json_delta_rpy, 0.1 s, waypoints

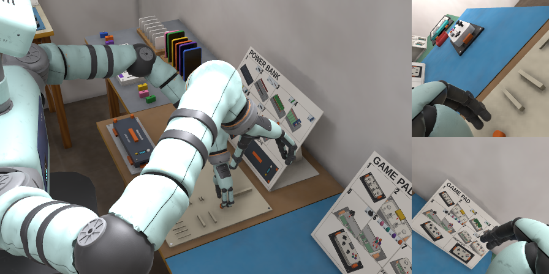R 478 -223 489, 0 0 -100, 100 0 0, 81, tips 13 -10 103, 18 89 104, 3 89 105. L 519 111 32, 0 0 -100, -21 98 0, 24, tips 12 -21 104, 20 -58 105, 5 -58 105. Base. Camera 217 -818 1064, 20 75 -63, 97 -24 2

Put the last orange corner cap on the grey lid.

{"right": {"position": {"x": 0.1, "y": 0.2, "z": -0.1}, "rotation": {"roll": -0.1, "pitch": 0.2, "yaw": 0.0}}, "left": {"position": {"x": -0.4, "y": -0.1, "z": -17.1}, "rotation": {"roll": 0.2, "pitch": 0.0, "yaw": 0.5}, "grip": 0.29, "thumb": {"thumb_x": 0.2, "thumb_y": -0.3, "thumb_z": 0.0}, "index": {"index_x": 0.0, "index_y": -0.1, "index_z": 0.0}, "middle": {"middle_x": 0.0, "middle_y": 0.4, "middle_z": -0.1}}, "base": {"forward": -0.1, "left": 0.0, "turn_left": 0.0}}
